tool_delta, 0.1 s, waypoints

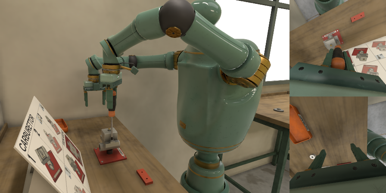R -254 286 1007, -1 100 0, 90 0 43, 80. L -121 209 729, -1 100 0, -18 0 -98, 29. Base. Camera 444, 1 23 97, 100 -3 0

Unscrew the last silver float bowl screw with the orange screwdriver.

R500500501499500499500 L500500503500501442471 B500500500
